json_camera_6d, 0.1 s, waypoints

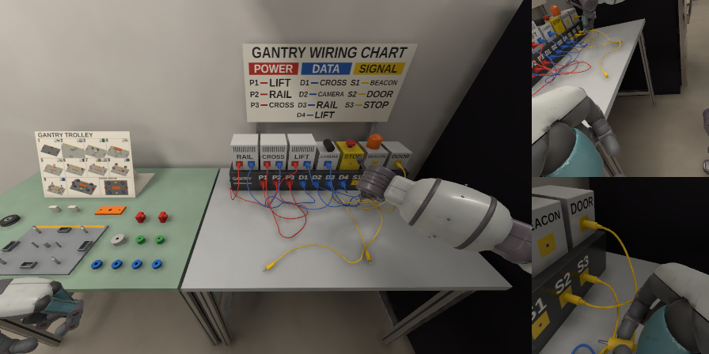R 425 85 767, -5 43 90, 100 -5 8, 0, tips 24 42 133, 27 69 135, 9 56 78. L -409 307 353, 13 90 40, -86 31 -40, 12, tips 24 -35 133, 26 -81 136, 9 -54 93. Base. Head 0 37. Camera 602, 0 -80 -60
{"right": {"position": [0.425, 0.085, 0.767], "rotation": [-0.078, -0.902, 0.425, 0.996, -0.047, 0.082], "gripper": 0.000, "thumb": [0.024, 0.042, 0.133], "index": [0.027, 0.069, 0.135], "middle": [0.009, 0.056, 0.078]}, "left": {"position": [-0.409, 0.307, 0.353], "rotation": [0.490, 0.294, -0.821, -0.861, 0.309, -0.404], "gripper": 0.012, "thumb": [0.024, -0.035, 0.133], "index": [0.026, -0.081, 0.136], "middle": [0.009, -0.054, 0.093]}, "base": [0.000, 0.000, 0.000], "head": [0.000, 0.647]}

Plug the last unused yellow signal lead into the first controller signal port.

{"right": {"position": [0.423, 0.071, 0.831], "rotation": [0.033, -0.903, 0.429, 0.999, 0.022, -0.030], "gripper": 0.000, "thumb": [0.026, 0.060, 0.124], "index": [0.031, 0.052, 0.124], "middle": [0.009, 0.056, 0.077]}, "left": {"position": [-0.409, 0.307, 0.353], "rotation": [0.490, 0.293, -0.821, -0.861, 0.311, -0.403], "gripper": 0.011, "thumb": [0.024, -0.035, 0.133], "index": [0.026, -0.081, 0.135], "middle": [0.009, -0.054, 0.093]}, "base": [0.000, 0.000, 0.000], "head": [-0.003, 0.647]}
